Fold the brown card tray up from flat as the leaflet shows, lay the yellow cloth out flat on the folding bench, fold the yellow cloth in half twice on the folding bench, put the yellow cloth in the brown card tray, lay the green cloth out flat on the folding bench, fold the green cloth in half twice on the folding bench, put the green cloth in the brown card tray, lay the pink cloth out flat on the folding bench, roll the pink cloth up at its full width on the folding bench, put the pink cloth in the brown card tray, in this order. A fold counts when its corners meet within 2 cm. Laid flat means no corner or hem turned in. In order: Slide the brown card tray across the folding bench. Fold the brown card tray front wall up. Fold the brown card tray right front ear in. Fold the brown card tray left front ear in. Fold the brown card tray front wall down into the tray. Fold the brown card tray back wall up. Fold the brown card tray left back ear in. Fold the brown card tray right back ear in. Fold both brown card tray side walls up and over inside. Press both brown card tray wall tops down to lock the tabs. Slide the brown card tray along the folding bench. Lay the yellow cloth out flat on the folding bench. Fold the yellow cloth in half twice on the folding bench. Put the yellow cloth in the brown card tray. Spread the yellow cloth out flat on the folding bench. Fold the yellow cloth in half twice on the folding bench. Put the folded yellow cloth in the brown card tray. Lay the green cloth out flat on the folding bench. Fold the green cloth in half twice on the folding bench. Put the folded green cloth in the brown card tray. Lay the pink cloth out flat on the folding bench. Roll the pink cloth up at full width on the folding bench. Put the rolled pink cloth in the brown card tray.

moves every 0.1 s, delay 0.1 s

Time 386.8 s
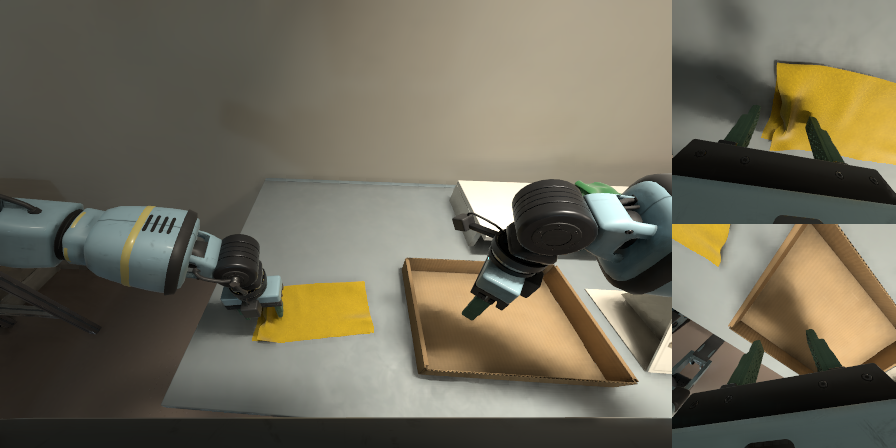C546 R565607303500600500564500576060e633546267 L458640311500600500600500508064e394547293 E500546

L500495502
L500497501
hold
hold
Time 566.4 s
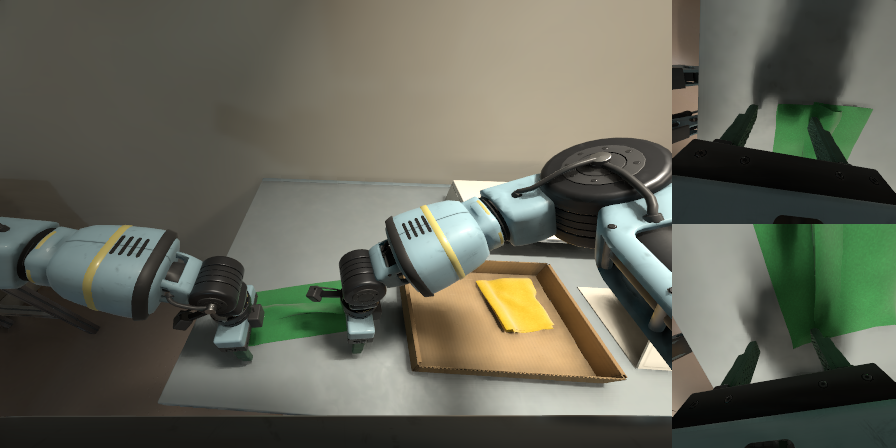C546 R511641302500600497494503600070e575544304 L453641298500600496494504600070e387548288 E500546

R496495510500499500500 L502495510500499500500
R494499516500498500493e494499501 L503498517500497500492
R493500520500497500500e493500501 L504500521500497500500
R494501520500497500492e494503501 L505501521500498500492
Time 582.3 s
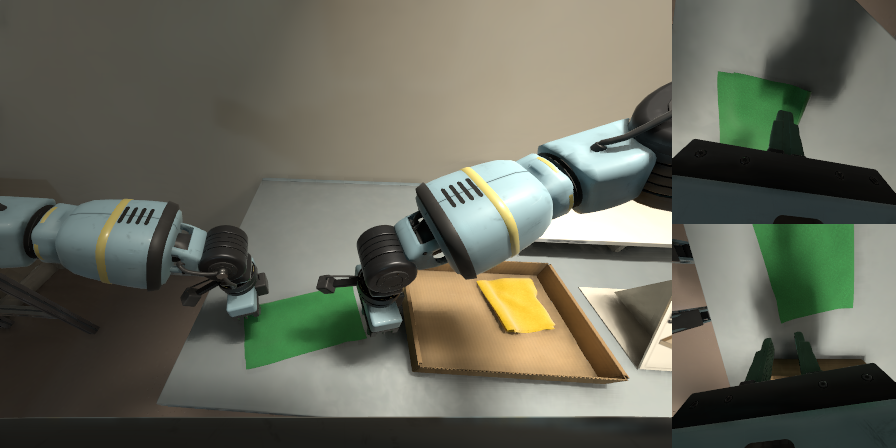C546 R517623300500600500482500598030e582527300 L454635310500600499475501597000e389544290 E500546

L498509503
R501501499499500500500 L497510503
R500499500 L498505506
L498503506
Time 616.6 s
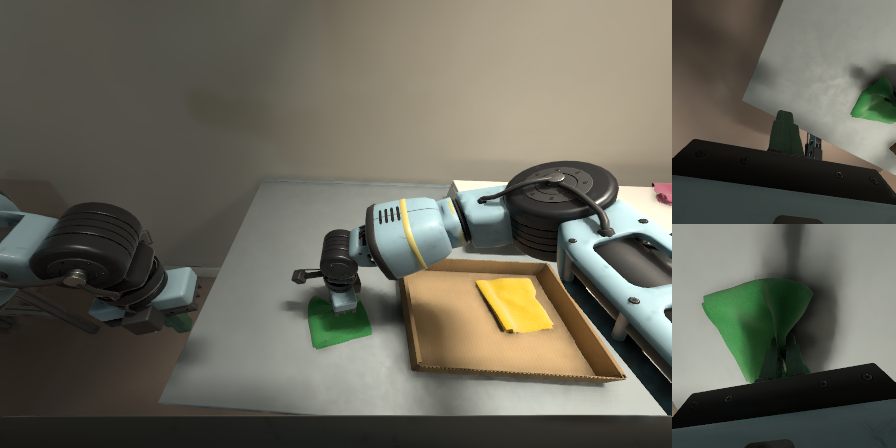C546 R502645317500600499478501597007e568552305 L436606291500600499598500522000e366533263 E500546

R501502496
R501503497
hold
hold
hold
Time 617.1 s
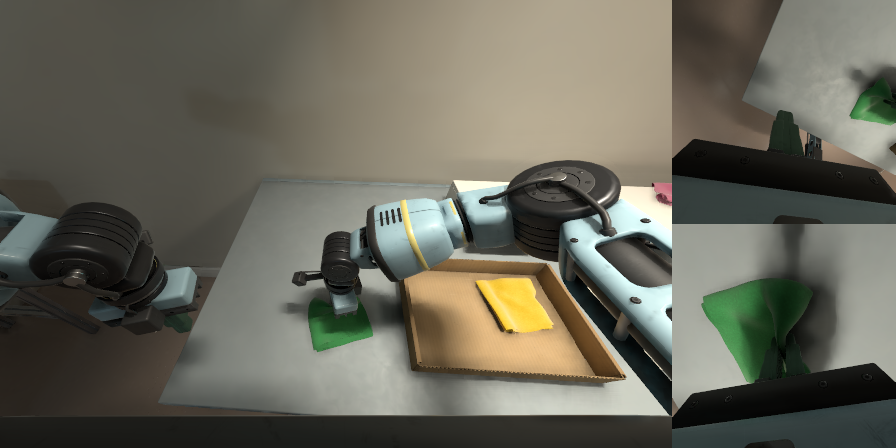C546 R502645316500600499478501597007e568551305 L436606291500600499598500522000e366533263 E500546

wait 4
R500495498498500500500
R499488498496501500500e500492500
R499483499496501500500
R499483499496500500500
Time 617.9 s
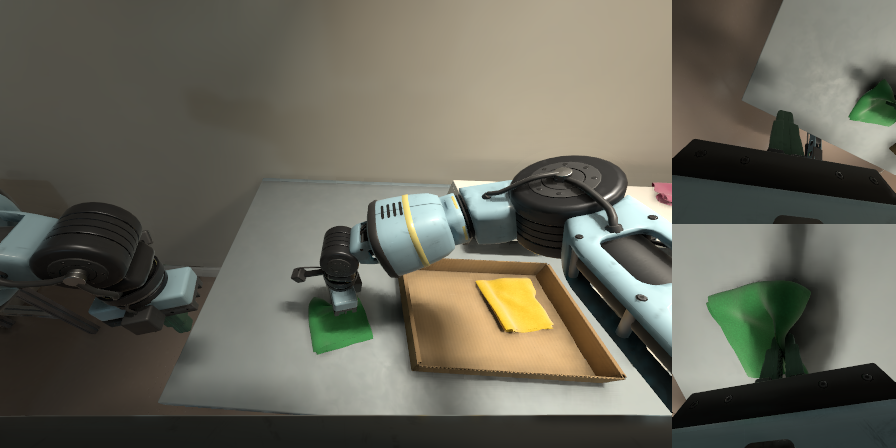C546 R502642315500600495478505598006e568550305 L436606291500600500598500522000e366533263 E500546

R499483499496501500500
R500481499496501500500
R504478498494501499500
R507474497492502499500
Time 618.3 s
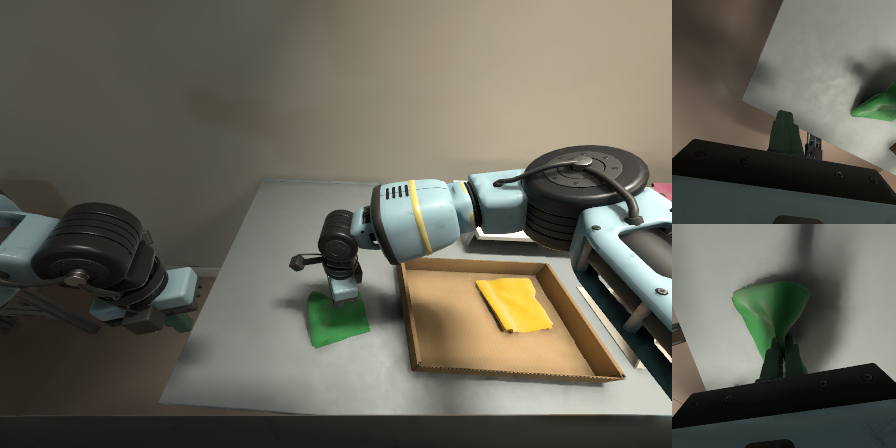C546 R502633315500599489479511597006e570547305 L436606291500600499598500522000e366533263 E500546

R509471497491503500500
R508470496490502500500e510488498
R508469496490502499500e508487498
R509471496491502499500e509489498
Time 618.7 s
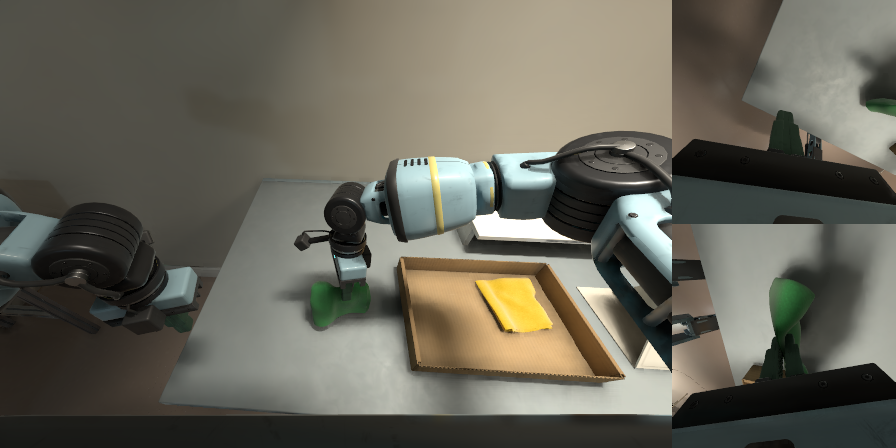C546 R506620313500597475483525595006e575542304 L436606291500600500598500522000e366533263 E500546

R518477496491503499500
R528483496492503499500
R531485496492503499500
R532486497492504498500
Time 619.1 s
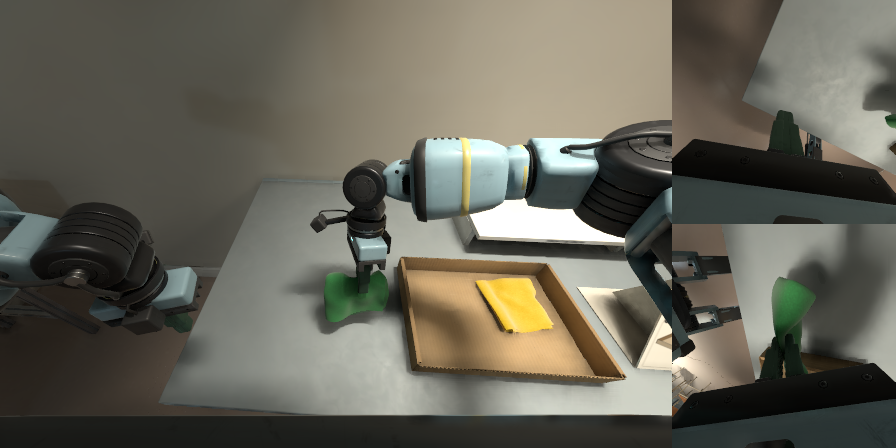C546 R515610311500593463487537592006e582538302 L436606291500600499598500522000e366533263 E500546

R532486497492504498500e523493492
R531487496493503498500
R530492497494502498500
R529498498495502498500
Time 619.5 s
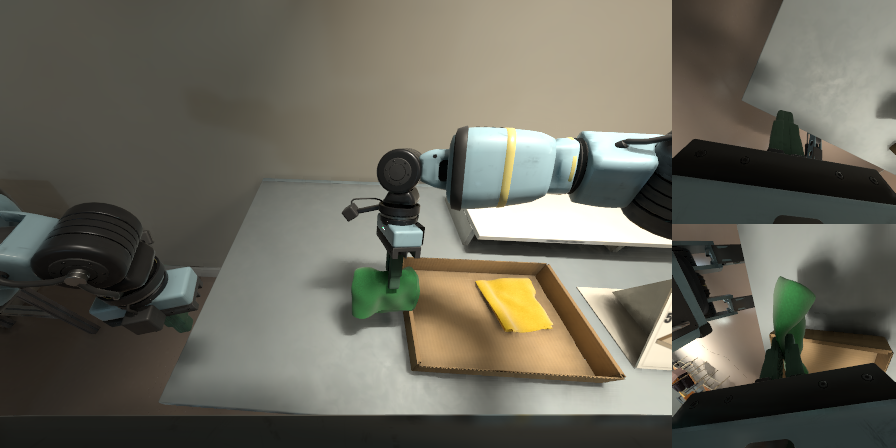C546 R529605310500588453493547588006e593536299 L436606291500600500598500522000e366533263 E500546

R528501498496503498500
R529501498497503499500
R530501498497502499500e519499490
R530501499497502498500e516498491
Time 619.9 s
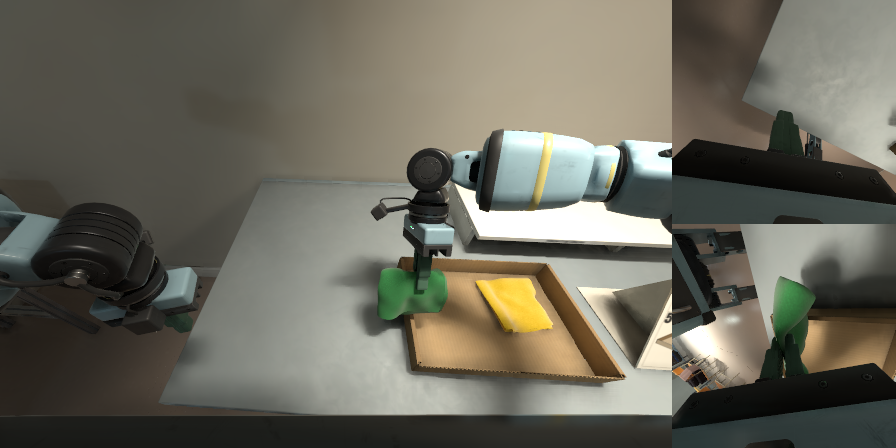C546 R542605309499586448498552586006e602538295 L436606291500600499598500522000e366533263 E500546

R529502499496502498500e516501490
R529503498496502498500e516503490
R523507499e512503492
R516511500499501499500
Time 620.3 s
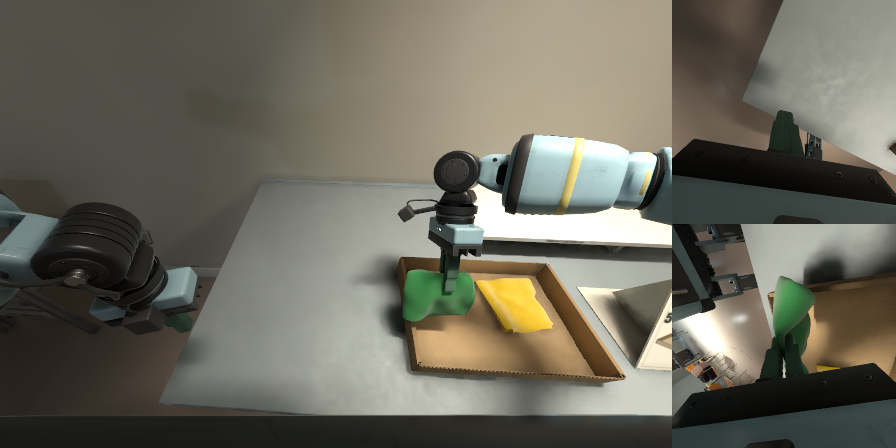C546 R555606308500583444502556583006e610538290 L436606291500600499598500522000e366532263 E500546

R513510502
R512512501499501499500
R513511502
R513511501500501499500
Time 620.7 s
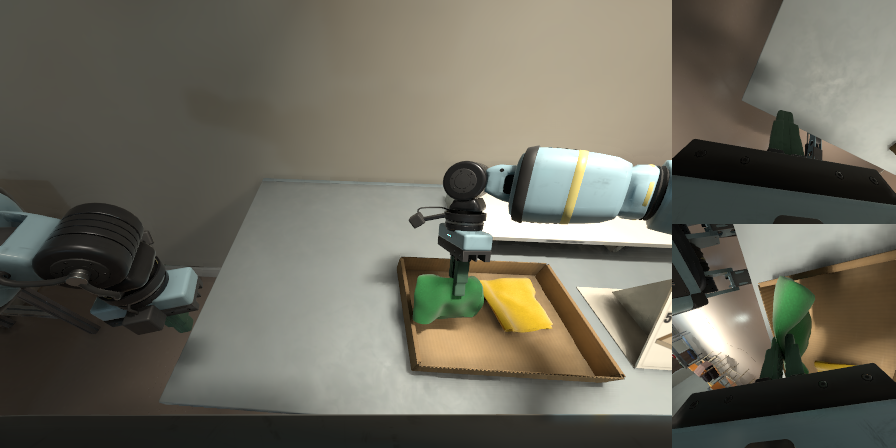C546 R561611309500582443504557582006e613540289 L436606291500600499598500522000e366533263 E500546

R512511501500501499500
R511511501
R507507501
hold
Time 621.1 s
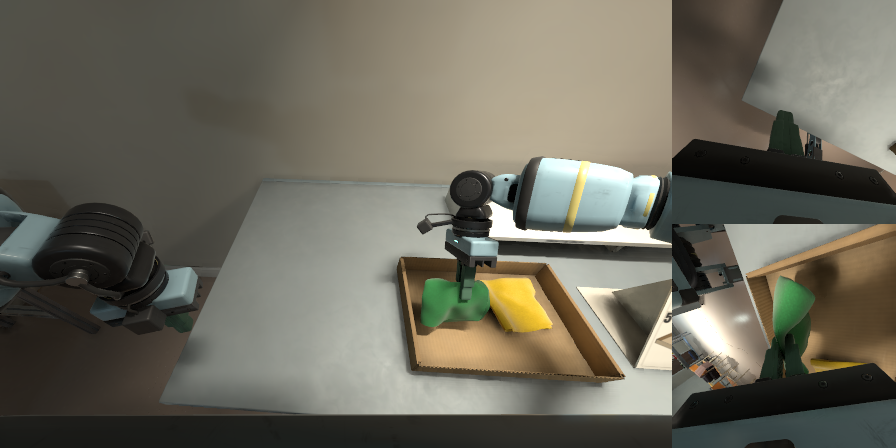C546 R566616309500582443505557582006e614543287 L436606291500600499598500522000e366533263 E500546

hold
hold
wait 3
R500504494498500500500
R499507488
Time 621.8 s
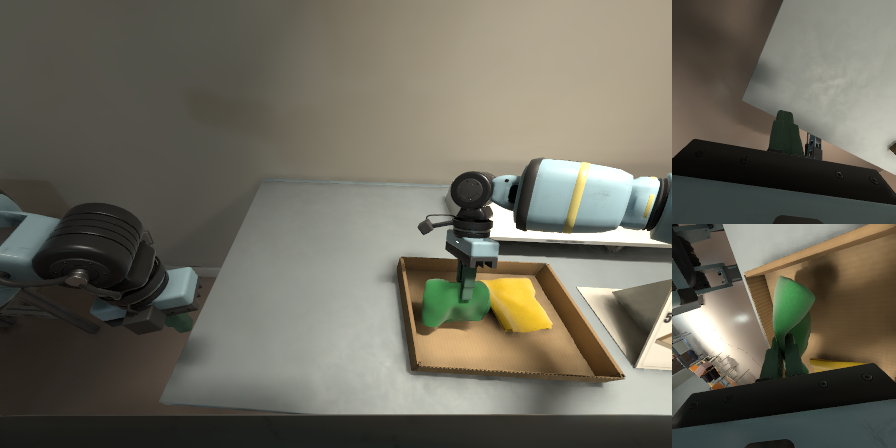C546 R566616309500582443505557582006e615543287 L436606291500600499598500522000e366533263 E500546

R499509486498501500500
R499508487498501500500e502501499
R499508489498500500500
R499506492498500500500
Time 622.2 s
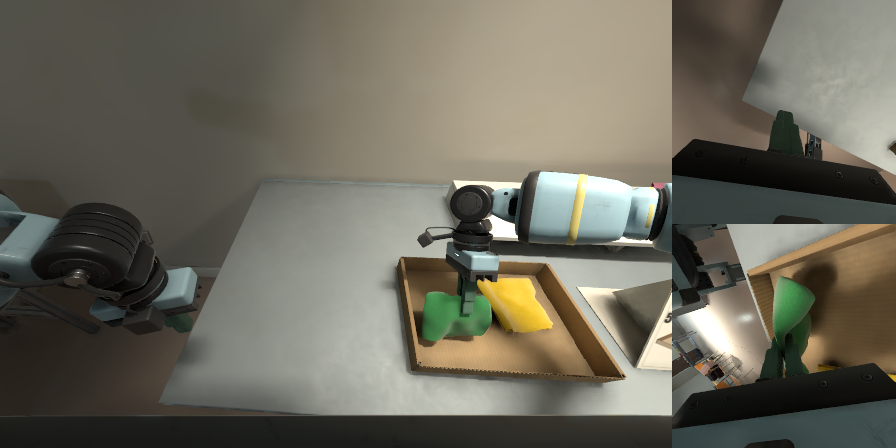C546 R566620303500580440506560580006e616544286 L436606291500600499598500522000e366532263 E500546

R499506494
R500508495499500500500
R500508501
R500507509
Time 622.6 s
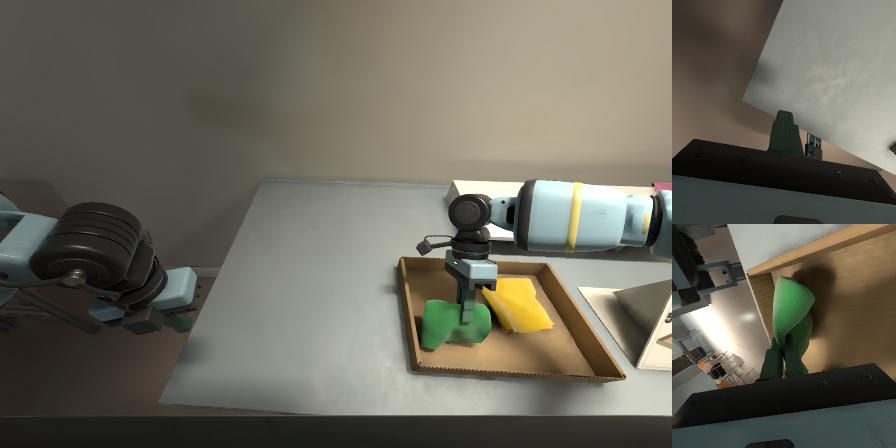C546 R565623300500579438506562579006e616546286 L436606291500600500598500522000e366533263 E500546

R500506513 L500500500
R500506512
R501506511502500500500
R501505510504500500500
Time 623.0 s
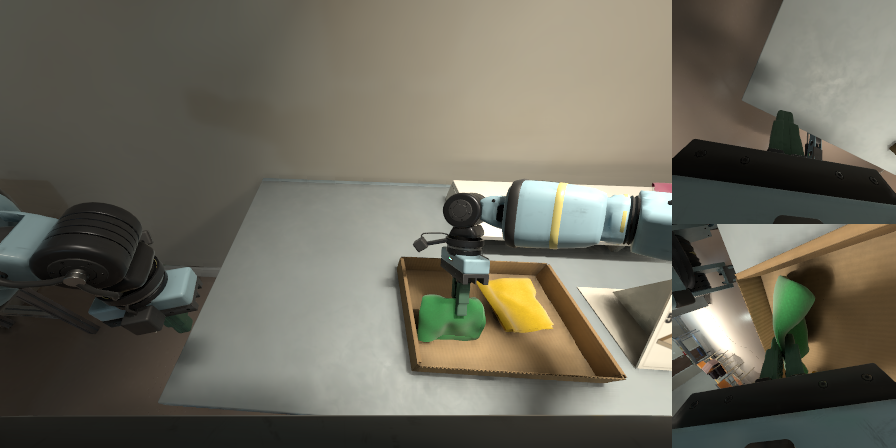C546 R565626305500579438506561579006e613548288 L436606290500600499598500522000e366533263 E500546

R500505510505500500500
R500505510505500500500
R500505510505500500500
R501506510505500500500
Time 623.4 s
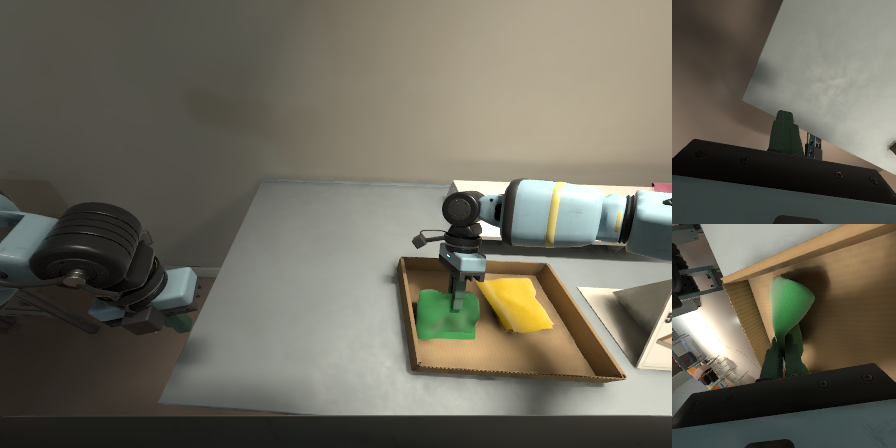C546 R566628310500583444506556583006e613549289 L436606290500600499598500522000e366533263 E500546

R501507509506500500500
R501507509508500500500e501496499
R500506509509500500500
R500506509510500500500
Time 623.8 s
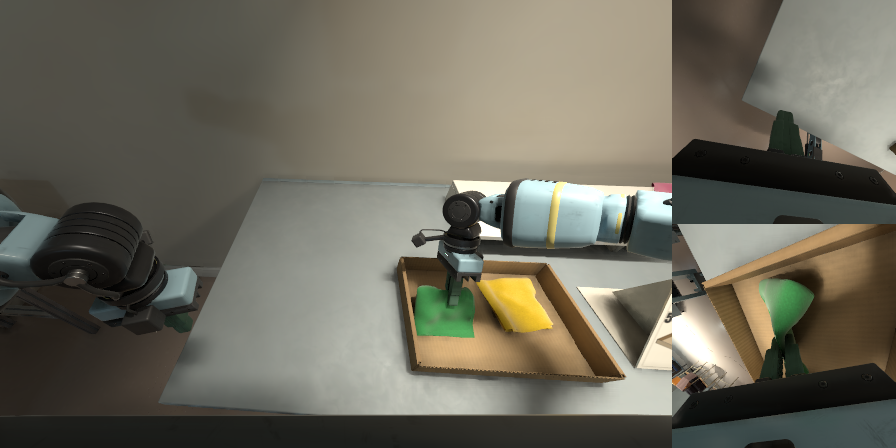C546 R566631315500588453506547588006e613549289 L436606291500600500598500522000e366533263 E500546

R500507508509500500500
R501506509509500500500
R501507508511500500500
R501508507513500500500
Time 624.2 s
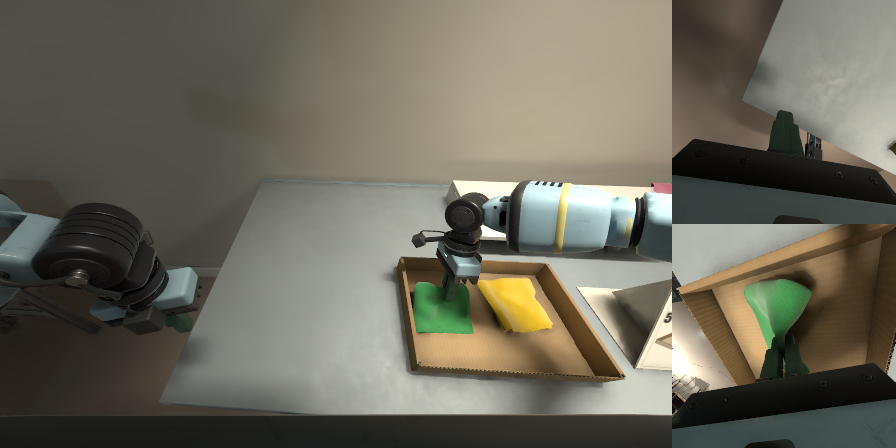C546 R566634318500594467505533594005e614548287 L436606291500600499598500522000e366533263 E500546

R501509507514500500500
R501508507513500500500
R500506505512500500500
R500504502510500500500e506496495
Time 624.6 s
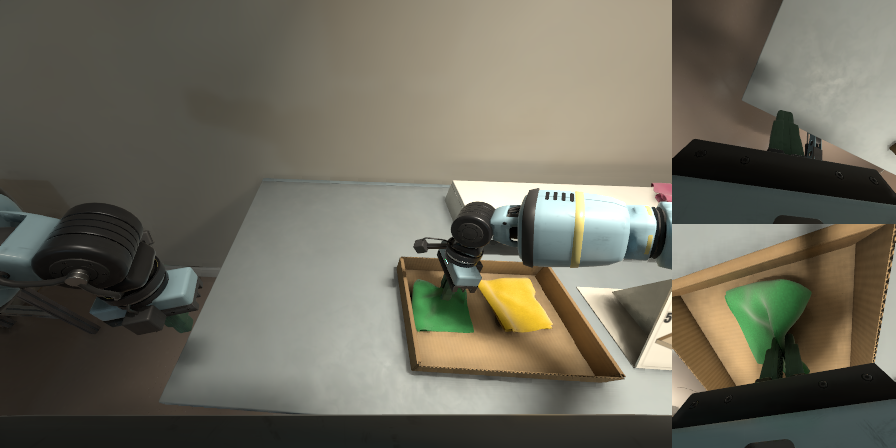C546 R566637321500599486505514599005e618548284 L436606291500600499598500522000e366533263 E500546

R500504501509500500500
R500503501508500500495
R500502501505500500500
hold
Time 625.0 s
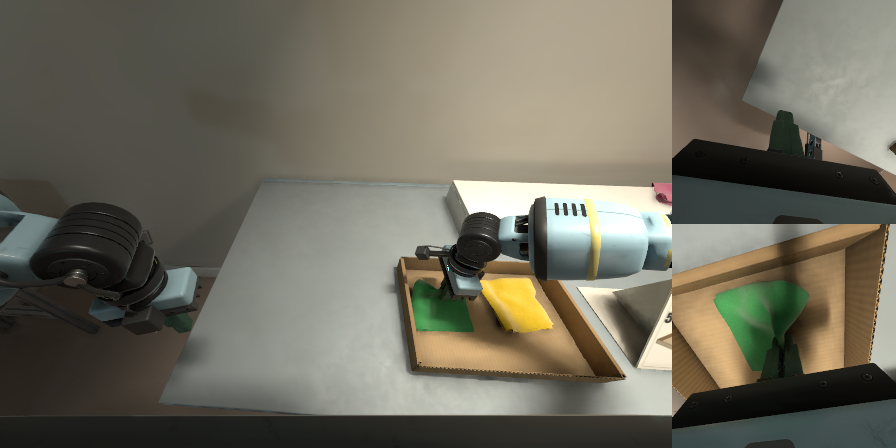C546 R567639322500600499506501600004e621547282 L436606291500600500598500522000e366533263 E500546

hold
hold
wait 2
R500499502500500500514
R500499505500500500519
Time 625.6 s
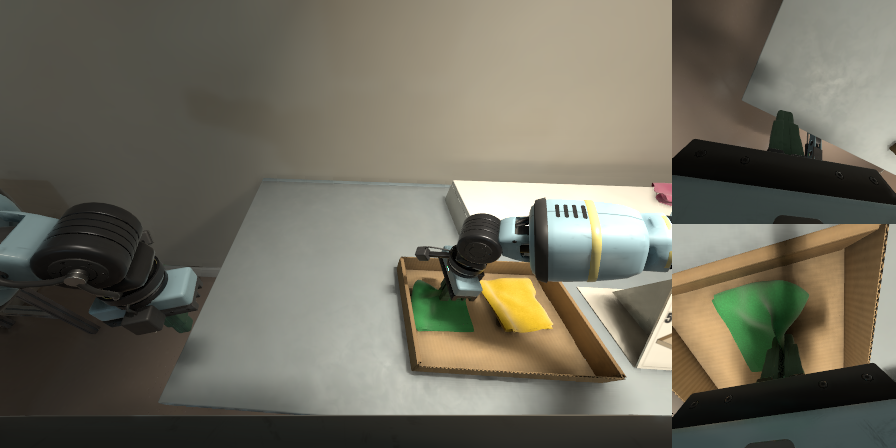C546 R566639322500600500505500600004e621547282 L436606291500600499598500522000e366533263 E500546

R500499507
R501500506500500500514
R501500506
R500499506500500500511
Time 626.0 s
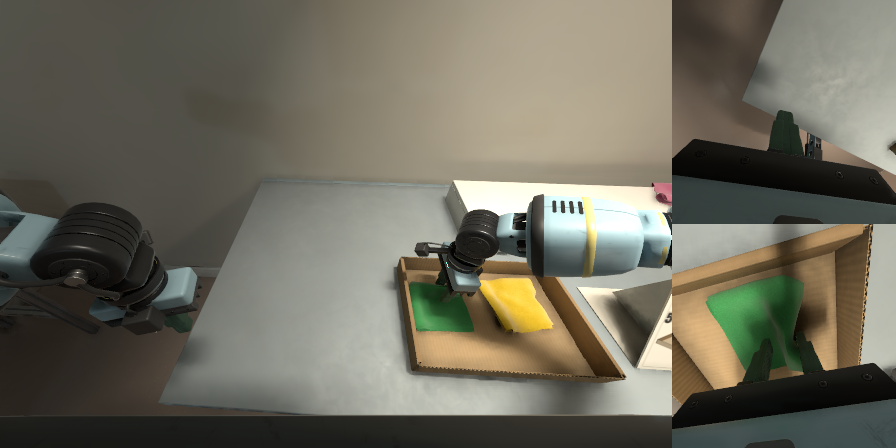C546 R567639325500600500506500600034e620547283 L436606291500600499598500522000e366533263 E500546

R500499506
R500500506500500500511
R500500506
R500498506
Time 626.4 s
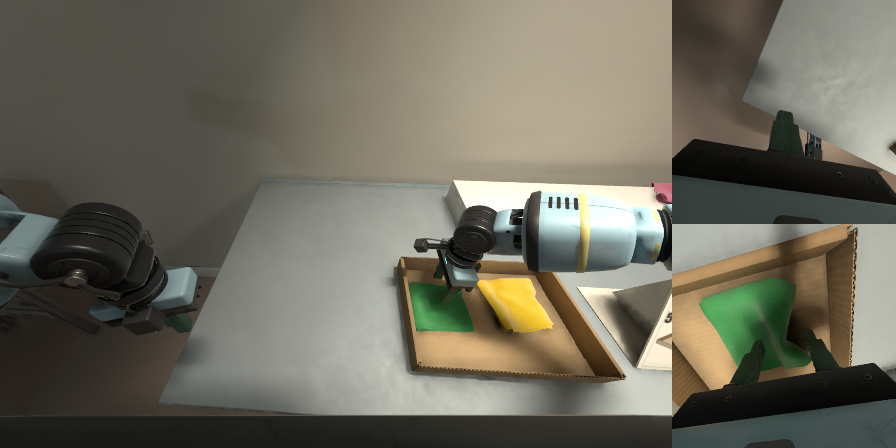C546 R567639327500600499505501600056e619547284 L436606291500600499598500522000e366533263 E500546

R500494503
R500490500
R501488498
R501488498500500500497
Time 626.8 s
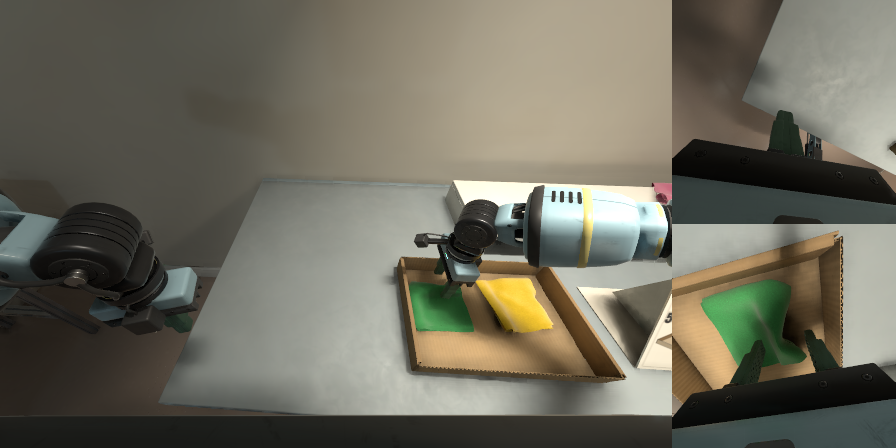C546 R567635328500600500505500600056e619546284 L436606291500600499598500522000e366533263 E500546

R501489495
R503490492500500500497e506492494
R504490491
R503491491
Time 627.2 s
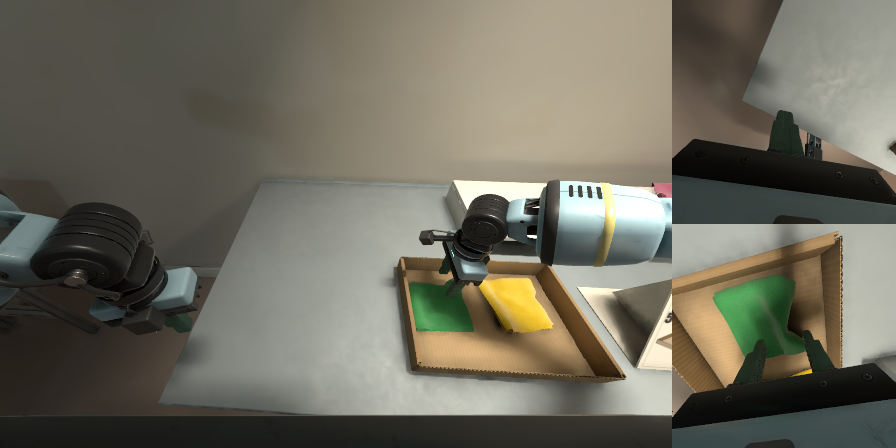C546 R568630326500600500505500600050e621543281 L436606291500600499598500522000e366533263 E500546

R502495495
R501498499
hold
hold
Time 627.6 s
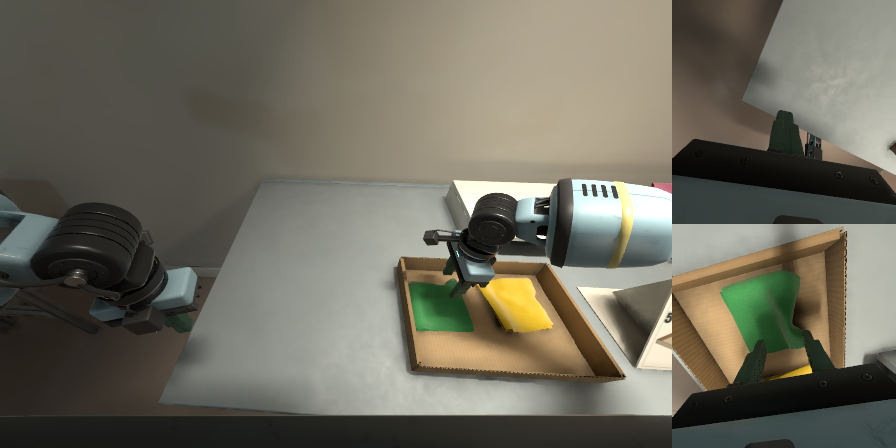C546 R568628324500600500505500600050e623542279 L436606291500600499598500522000e366533263 E500546

R503503502500500500488
R505505505500500500475
R507507506
R506507506500500500476
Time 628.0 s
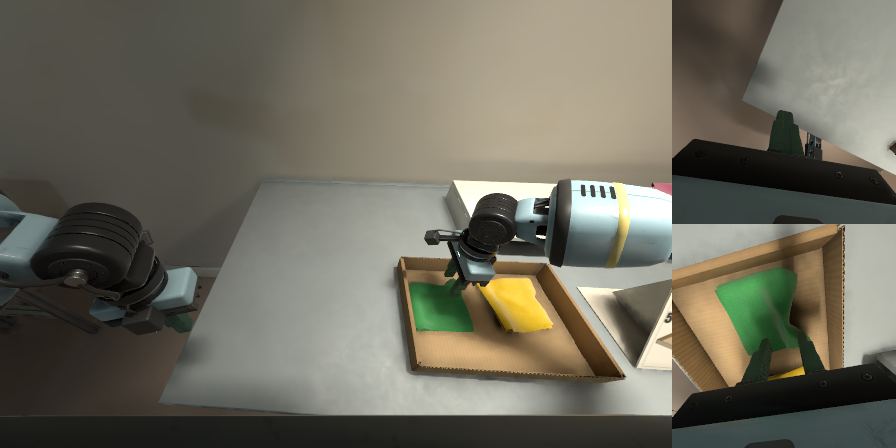C546 R570630325500600500505500600029e623543279 L436606291500600499598500522000e366533263 E500546

R506506506
R507505507500500500488
R507505507
R506506506
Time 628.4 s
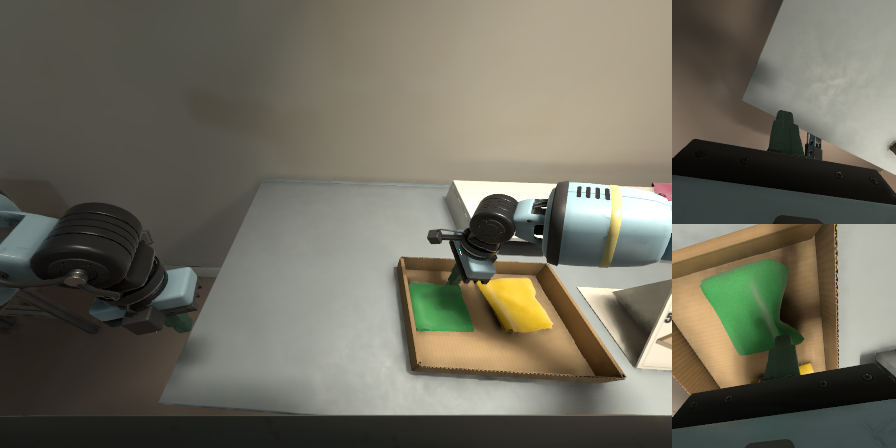C546 R573632328500600499505501600000e623544280 L436606291500600499598500522000e366533263 E500546

R504507502
R502508498
R501508497
R501509497
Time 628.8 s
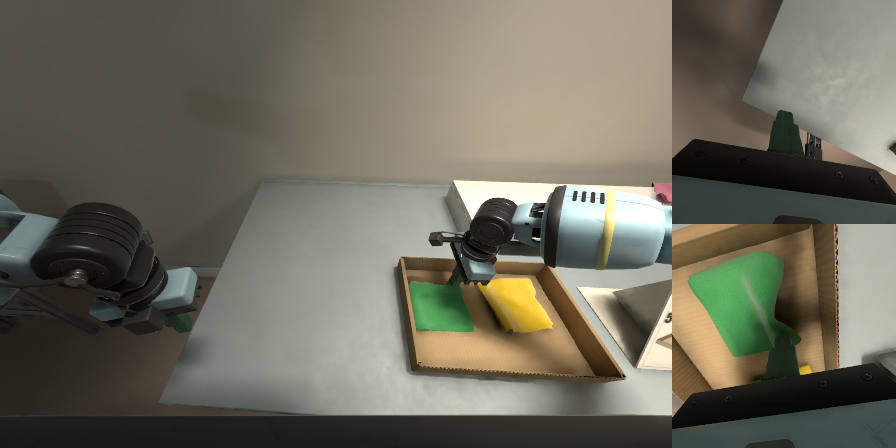C546 R574636329500600499505501600000e623546280 L436606291500600499598500522000e366533263 E500546

R501509497
R501509497
R501507496
R501507494e501499499
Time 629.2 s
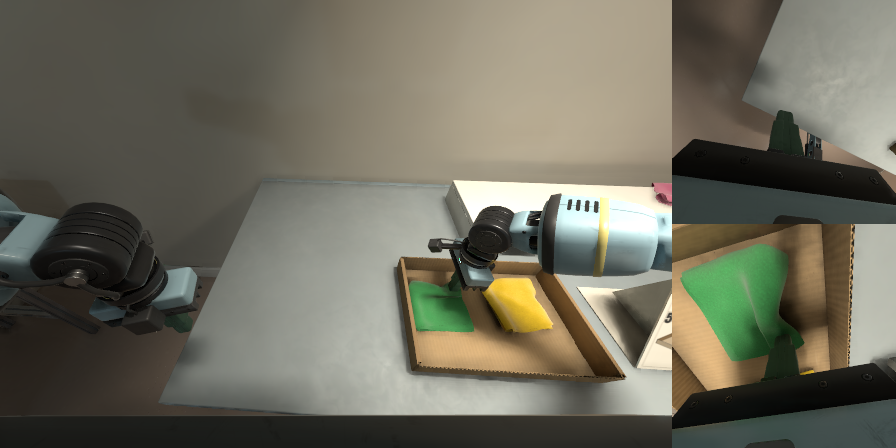C546 R575640327500600499505501600000e623548280 L436606291500600499598500522000e366533263 E500546

R500507492
R500506492
R501505491
R501505491
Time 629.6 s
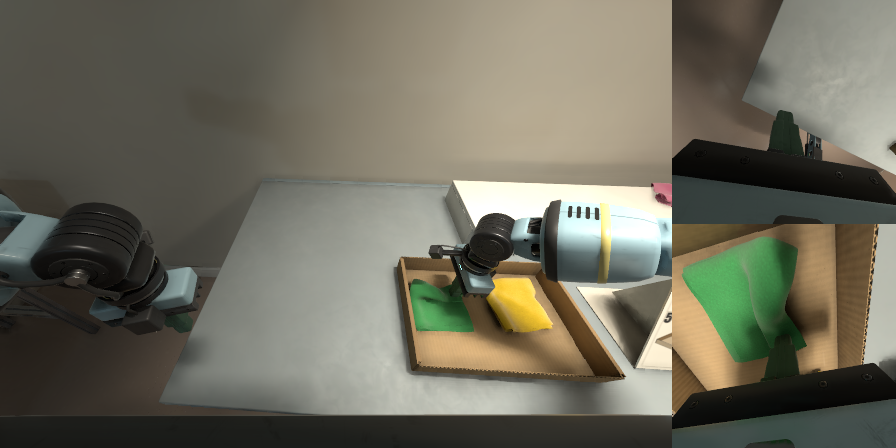C546 R575641324500600500505500600000e624548279 L436606291500600500598500522000e366533263 E500546

R502505493
R501502493
R501501492
R501501492
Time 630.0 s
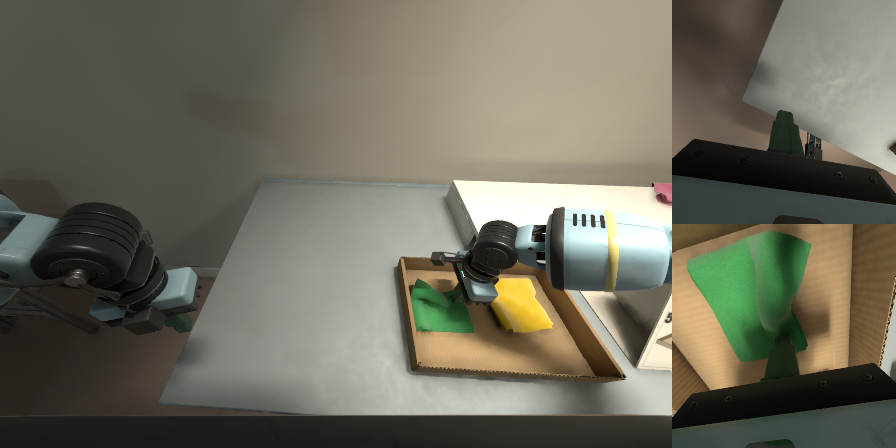C546 R575643321500600500505500600000e625548277 L436606291500600499598500522000e366533263 E500546

R501501492
R501502492
R501502492
R501501491
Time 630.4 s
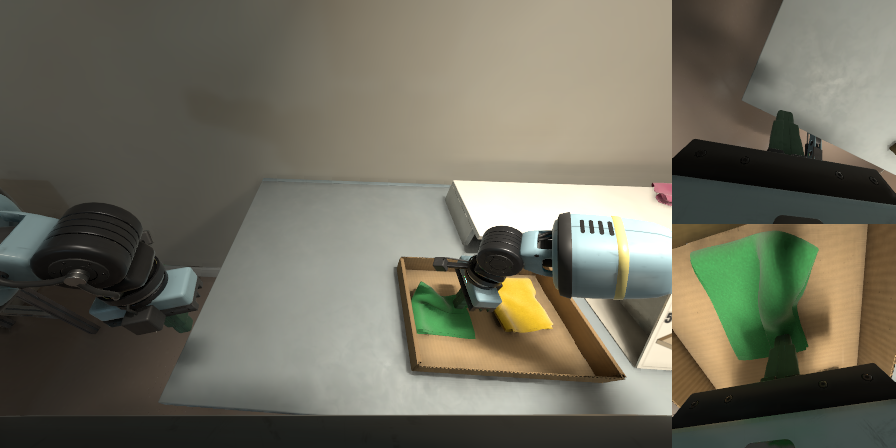C546 R576643317500600500505500600000e627548275 L436606291500600499598500522000e366533263 E500546

R501501491
R501501492
R501501492
R501501492
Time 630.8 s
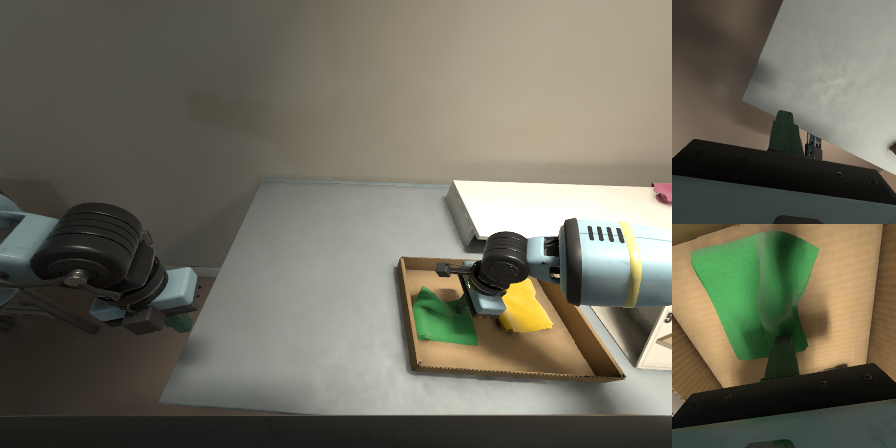C546 R576643314500600500505500600000e629549273 L436606291500600499598500522000e366533263 E500546

hold
hold
hold
hold
R500501503
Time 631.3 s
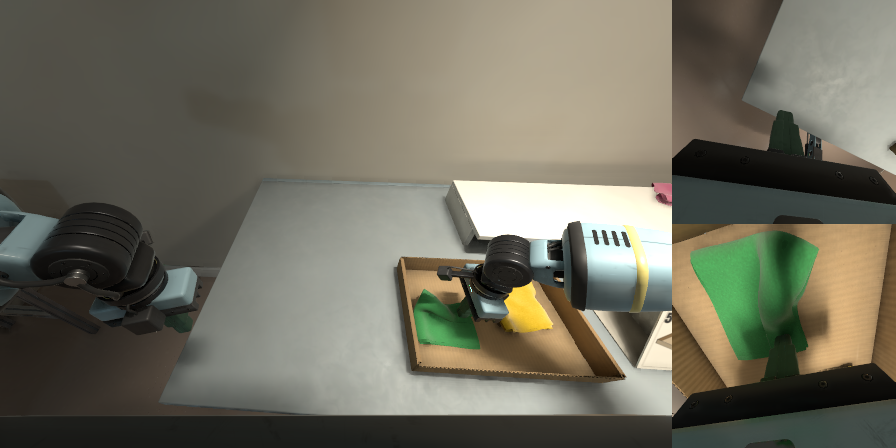C546 R576643312500600500505500600000e629549272 L436606291500600499598500522000e366533263 E500546

R500501506
R500501509
R499501510
R499501509
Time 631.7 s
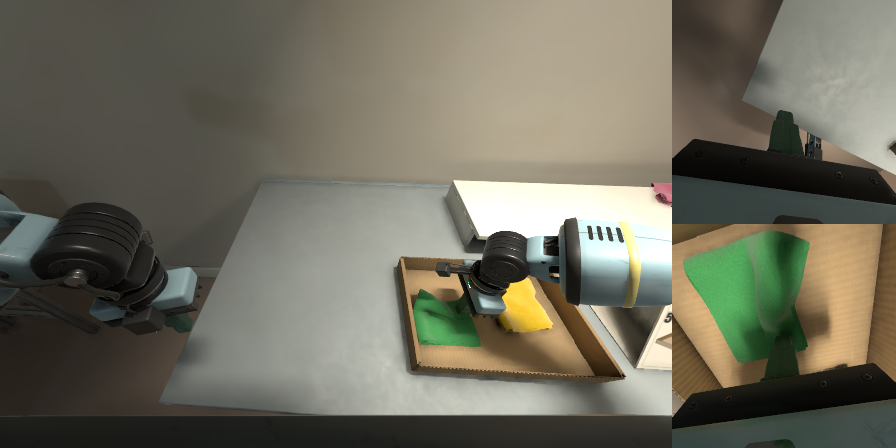C546 R576643315500600499505501600000e629549274 L436606291500600499598500522000e366533263 E500546

R500500508
R501500509e496497505
R500500509
R499500508
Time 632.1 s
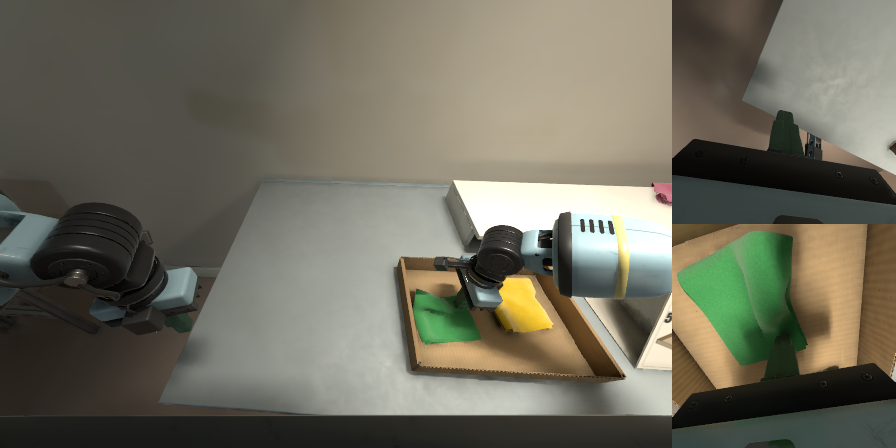C546 R576643319500600499505501600000e627548275 L436606291500600499598500522000e366533263 E500546

R499500508
R499499509
R499498508
R499494506
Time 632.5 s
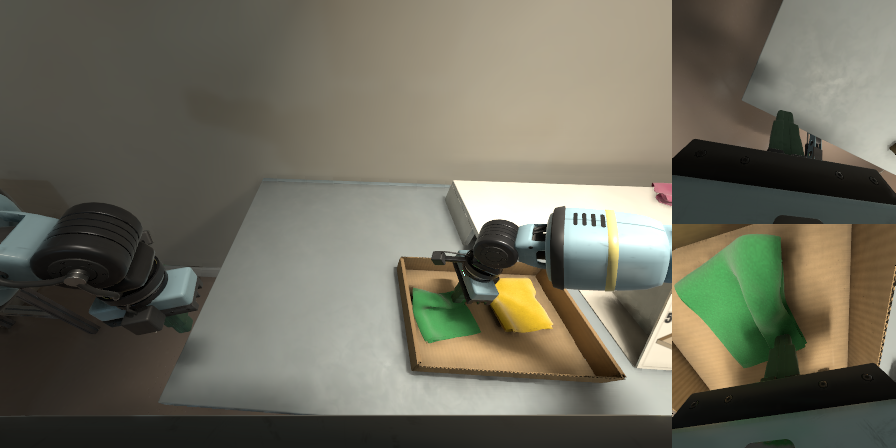C546 R576642322500600499505501600000e625548277 L436606291500600499598500522000e366533263 E500546

R499490504
R500487504
R500487504
R500488503
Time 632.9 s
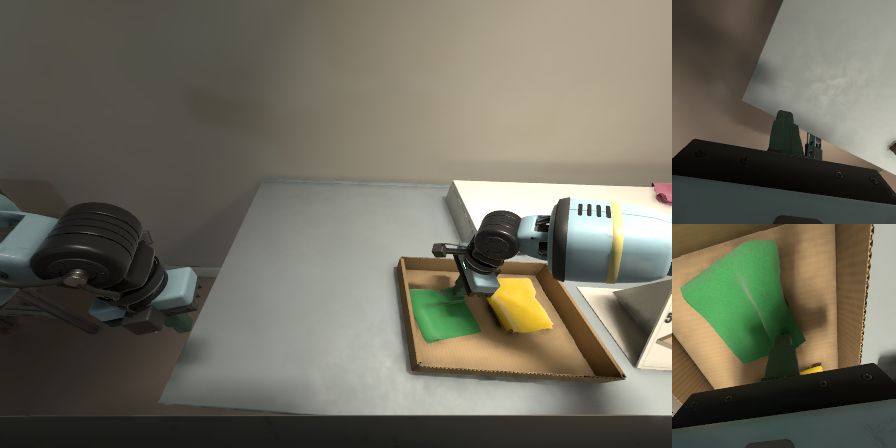C546 R576638324500600500505500600000e625547277 L436606291500600499598500522000e366533263 E500546

R500489502
R500493502
R500498501
hold
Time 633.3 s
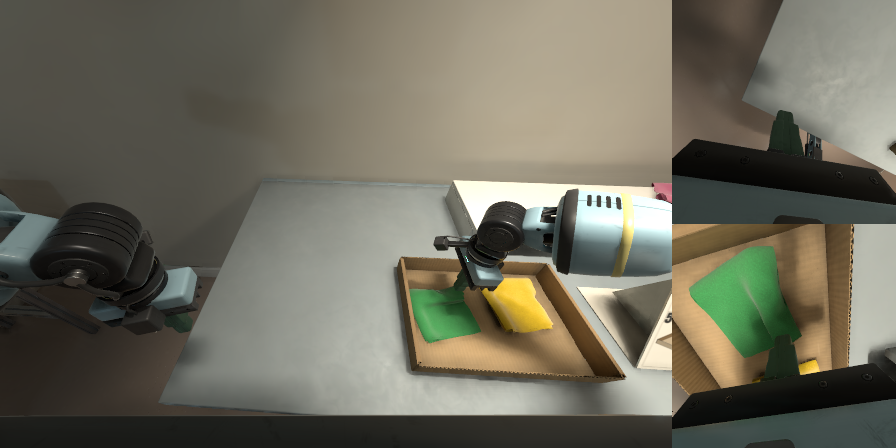C546 R576634325500600500505500600000e626545277 L436606291500600499598500522000e366533263 E500546

hold
R492501500
R484503500
R480503500e489499512
R481502500e488498512
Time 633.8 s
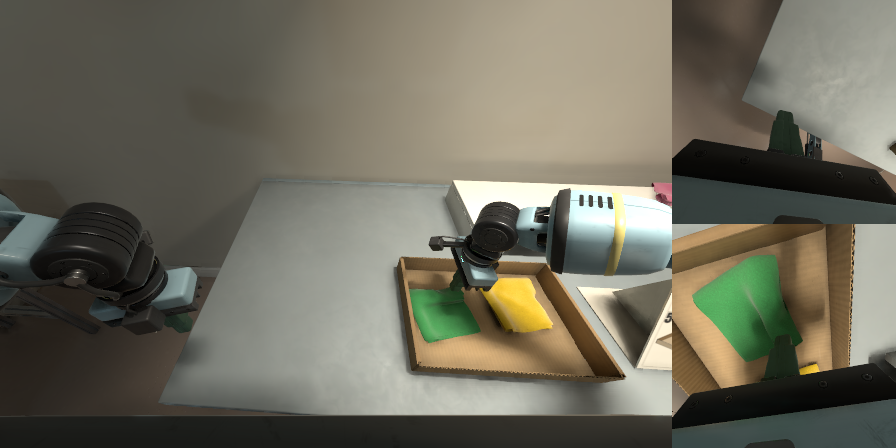C546 R572635325500600499505501600000e624546279 L436606291500600499598500522000e366533263 E500546

R481502500
R483503500
R490506501
R496508501
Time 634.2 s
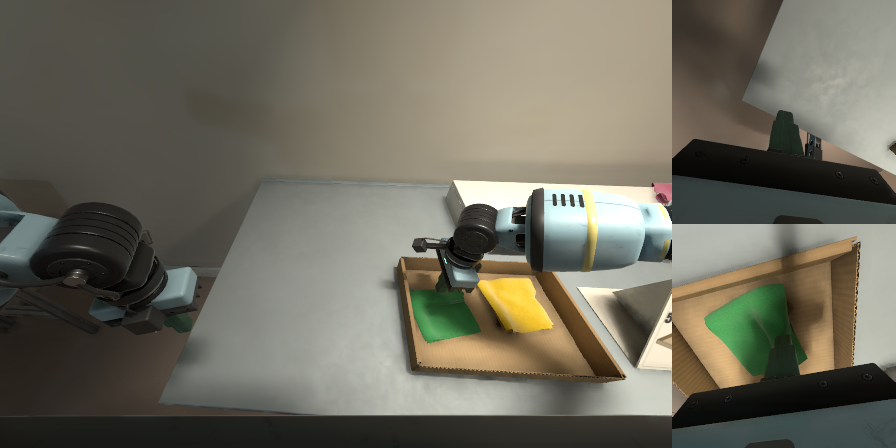C546 R564636325500600499505501600000e619545284 L436606291500600499598500522000e366533263 E500546

R498511501
R498512501
R499511501
R499510502
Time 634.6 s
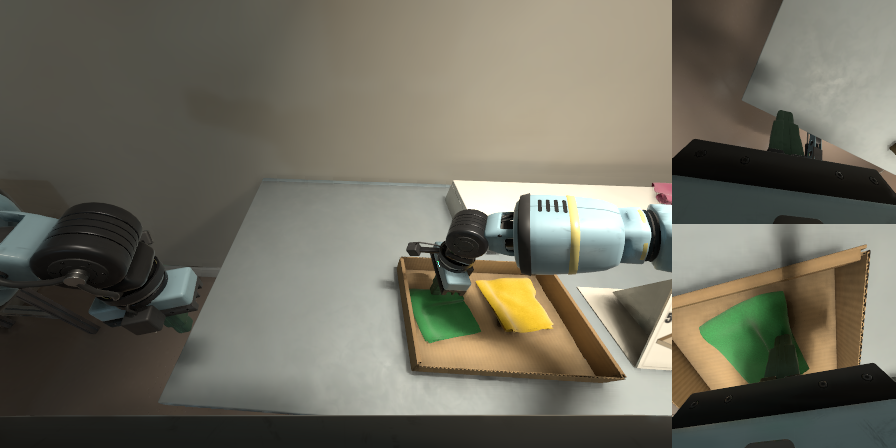C546 R562640325500600499505501600000e617548285 L436606291500600499598500522000e366533263 E500546

R499507503
R499503504
R500501504
R500501504
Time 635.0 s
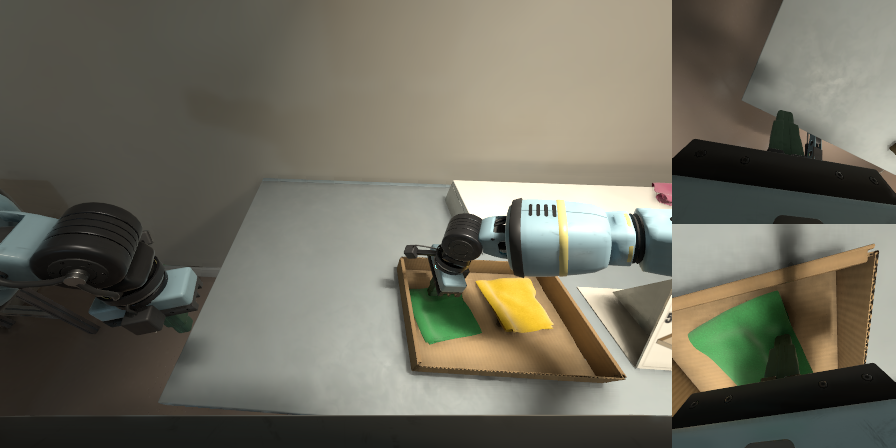C546 R562643327500600499505501600000e616550286 L436606291500600499598500522000e366533263 E500546

R500501505
R500500507
R500500507
R500500507
